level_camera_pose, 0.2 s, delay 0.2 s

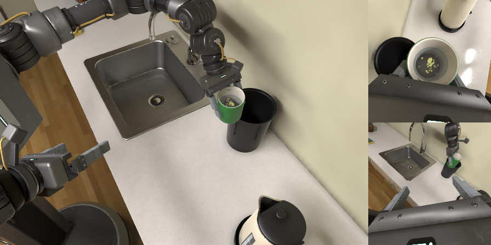R -214 504 313, 40 50 77, 89 -39 -21, 110. L 136 674 567, 36 84 -41, -85 11 -52, 77. Camera 1846, 0 80 60, 100 1 0
R446626328540550577589461479110 L534669392536584459415511448077

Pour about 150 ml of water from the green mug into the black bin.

L543666411545585473421524444067
